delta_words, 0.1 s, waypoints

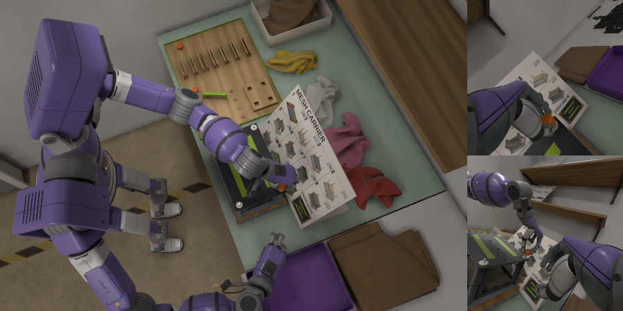R 50 1179 157, 10 84 54, 55 -50 67, 34, tips 15 23 124, 24 71 125, 6 71 125, -10 40 66. L 96 1211 345, 0 100 0, -100 0 -2, 18, tips 16 -30 124, 24 -63 126, 7 -63 125, -10 -43 56. Base. Camera 1414, -5 94 35, 100 5 0

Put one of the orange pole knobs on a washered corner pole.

R right 0 open 1t500499500i500500500m500500500r500500500 L down 6 tipaway 0 close 15t501485496i499509497m500506498r500500500 B500500500
